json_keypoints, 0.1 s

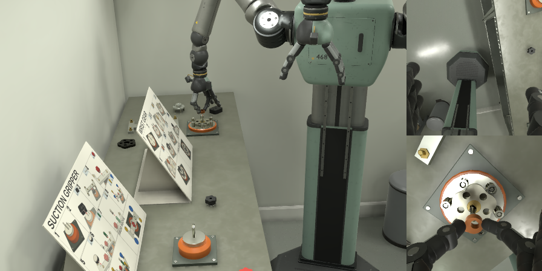R -113 -568 96, -1 0 -100, -89 45 0, 19, tips 0 -20 145, 23 88 141, 0 16 146, -23 84 143. L 482 -55 451, 0 0 -100, 0 -100 0, 126, tips 0 76 145, 23 -74 147, 0 -74 147, -23 -74 147. Base. Camera 1693 52 826, -86 -30 -41, -30 95 -5
{"right": {"points": [-112.1, -567.8, 215.7, -95.5, -576.3, 95.7, -129.9, -559.1, 95.8], "thumb": [0.0, -19.8, 144.6], "index": [23.0, 87.5, 141.0], "middle": [0.0, 16.5, 146.0], "ring": [-23.0, 83.9, 143.1]}, "left": {"points": [482.2, -54.8, 571.3, 482.0, -127.6, 451.2, 482.0, 18.5, 451.5], "thumb": [0.0, 75.7, 144.9], "index": [23.0, -74.1, 146.5], "middle": [0.0, -74.1, 146.5], "ring": [-23.0, -74.1, 146.5]}, "base": [0.0, 0.0, 0.000]}

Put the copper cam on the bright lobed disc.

{"right": {"points": [-111.1, -568.7, 215.0, -101.2, -573.9, 95.0, -122.3, -563.4, 95.1], "thumb": [0.0, -10.0, 141.4], "index": [23.0, 88.7, 140.5], "middle": [0.0, 1.8, 140.7], "ring": [-23.0, 88.6, 139.9]}, "left": {"points": [482.0, -55.1, 571.3, 481.7, -127.9, 451.2, 481.7, 18.2, 451.5]}}
